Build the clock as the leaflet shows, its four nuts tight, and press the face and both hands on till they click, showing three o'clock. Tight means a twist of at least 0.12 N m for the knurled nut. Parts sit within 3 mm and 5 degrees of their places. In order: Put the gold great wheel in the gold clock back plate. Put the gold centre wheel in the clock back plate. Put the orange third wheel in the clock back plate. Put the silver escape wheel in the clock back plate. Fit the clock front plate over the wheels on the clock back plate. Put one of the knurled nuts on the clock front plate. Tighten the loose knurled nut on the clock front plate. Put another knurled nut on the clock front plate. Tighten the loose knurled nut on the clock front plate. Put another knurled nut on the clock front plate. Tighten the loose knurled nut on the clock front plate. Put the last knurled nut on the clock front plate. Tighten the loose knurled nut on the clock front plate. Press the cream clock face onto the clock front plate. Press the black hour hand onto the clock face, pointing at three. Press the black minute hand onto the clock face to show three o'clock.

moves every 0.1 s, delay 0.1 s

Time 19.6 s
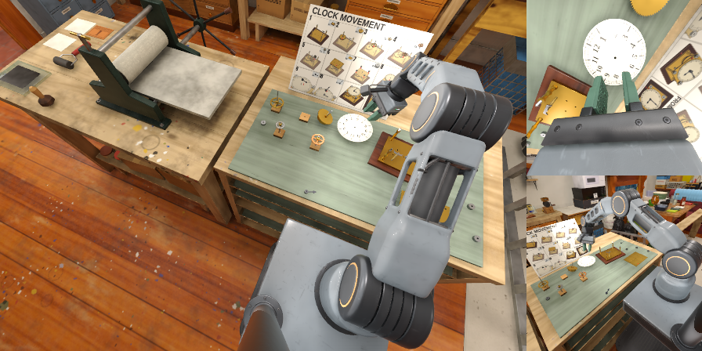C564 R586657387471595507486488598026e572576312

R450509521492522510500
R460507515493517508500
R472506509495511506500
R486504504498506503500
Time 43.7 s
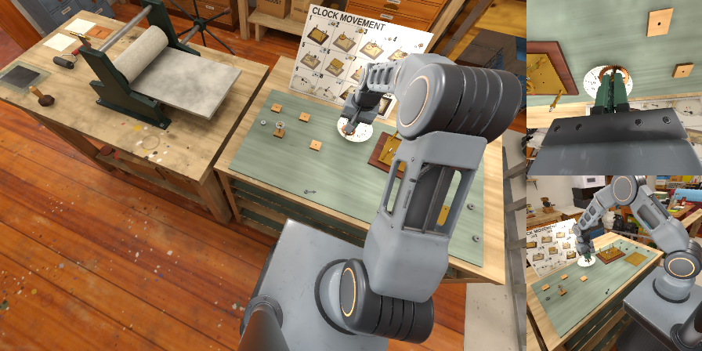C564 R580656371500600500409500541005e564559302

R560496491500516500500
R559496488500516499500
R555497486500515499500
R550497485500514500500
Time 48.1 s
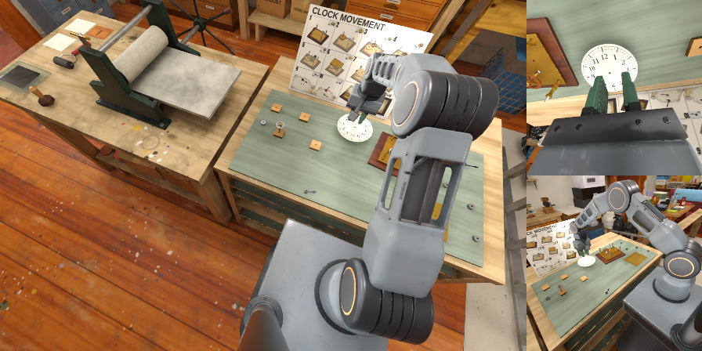C564 R573656382500600500407500537025e560565309

R444501509500486500500
R443501507500486500500
R443502504500486501500
R443502501500486501500
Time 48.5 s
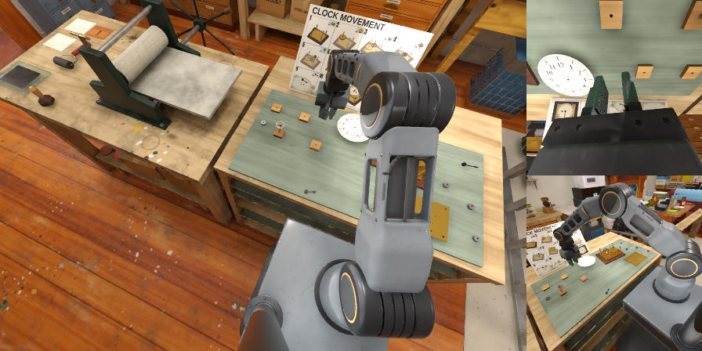C564 R548657385500600500401500516025e548567310

R443502499501486500500
R445504497501487500500
R450505495500488501500
R460506494500490501500
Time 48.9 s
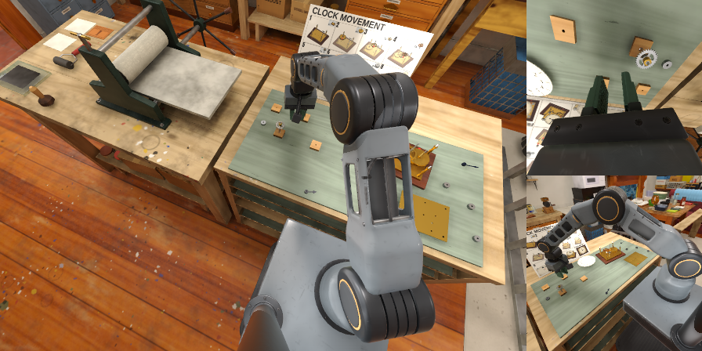C564 R524658384500600500400500495025e537568310

R472508495500493500500
R484507497
R493504499500499500500
hold
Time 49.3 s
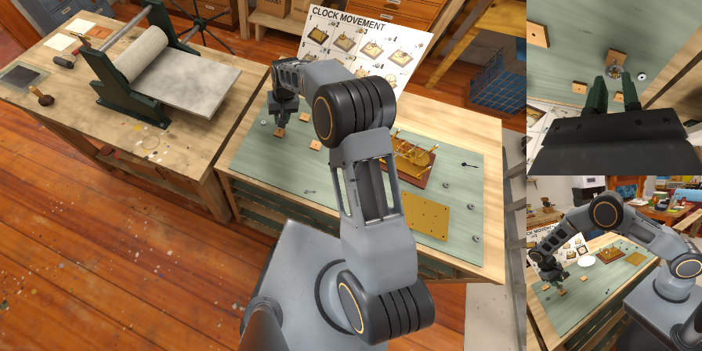C564 R515661383501600500401501489025e533570310

hold
hold
R501510500500500501500
R501519501499500501475
R501514501
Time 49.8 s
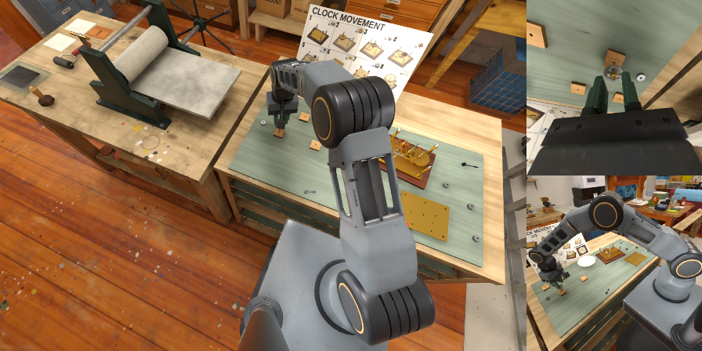C564 R515664383500600500401500489025e533572312

R500504500
hold
hold
hold
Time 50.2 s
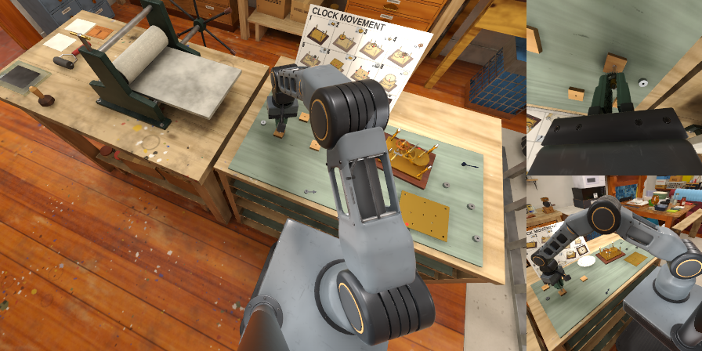C564 R515666383500600499401500489011e532573312

R500498500
R500492500
R500484500
R500481500
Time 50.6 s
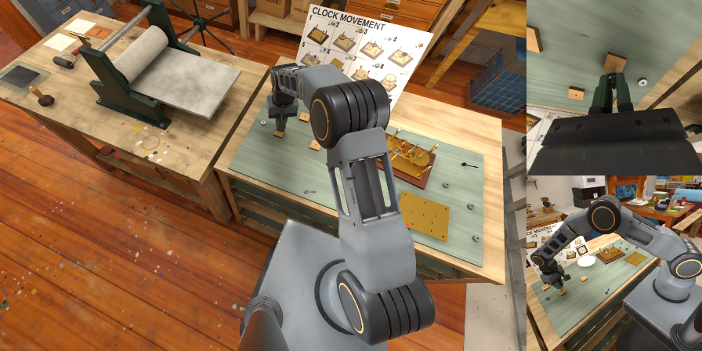C564 R515664383500600499401500489011e533571311

R500484500
R500491500
R500497500
hold
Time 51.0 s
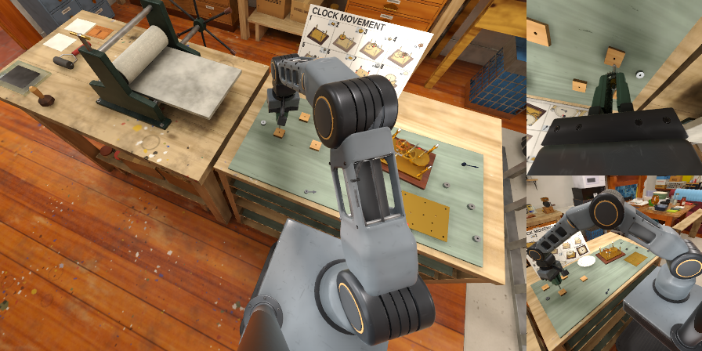C564 R515658383500600499401500489011e533569310

hold
R509498501500502500500
R520497502500504500500
R532496503501506500500
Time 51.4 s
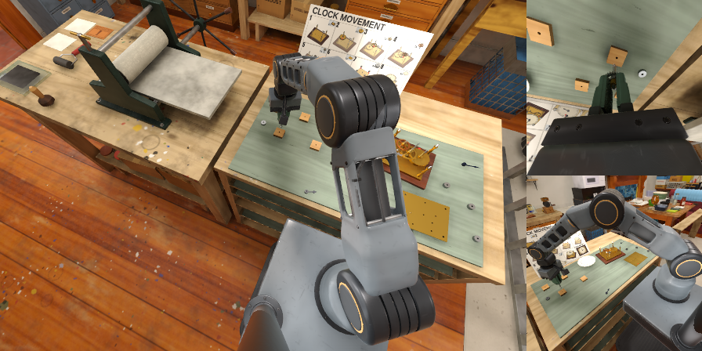C564 R519657383500600499400500492011e535568310

R542496503501508500500
R551496502500510500500
R556495500500511500500
R557495497500512500500
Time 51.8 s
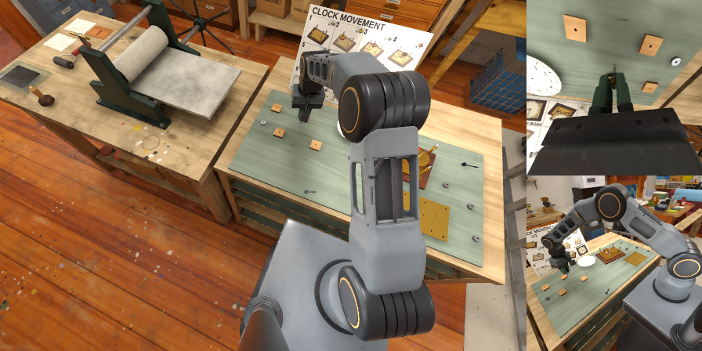C564 R537656384499600500400499504011e542566310

R557496494500512500500
R557496492500512499500
R556495490500512499500
R555496486499512500500
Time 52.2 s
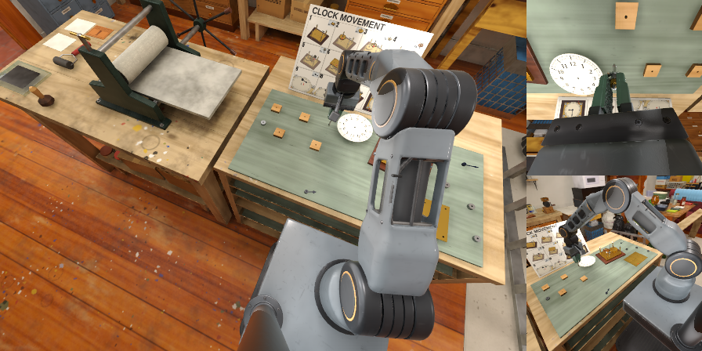C564 R566654381500600501403499525011e557562307

R555496483500512500500
R554497480500512499500
R553496478500512499500
R552496476500513500500
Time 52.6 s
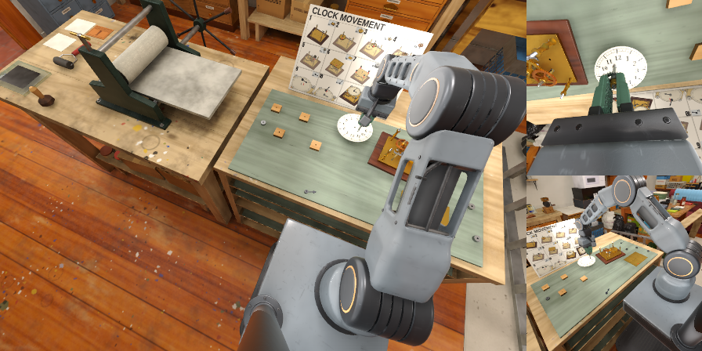C564 R590652372500600501409499542011e567559302

R550497474500513500500
R545497473499511499500
R540498474499510499500
R530499479500508500500
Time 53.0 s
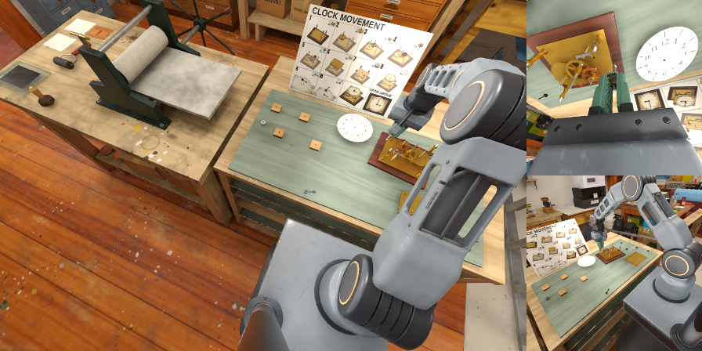C564 R610651360500600500418500558011e576557296

R521500485500506500500
R510500492
hold
R500500500
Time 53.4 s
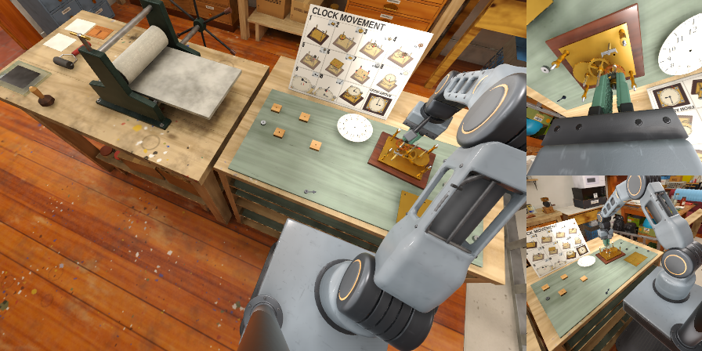C564 R616651356500600500422500562011e578556294

hold
R500501500
R500507500
R500515500
R500521500
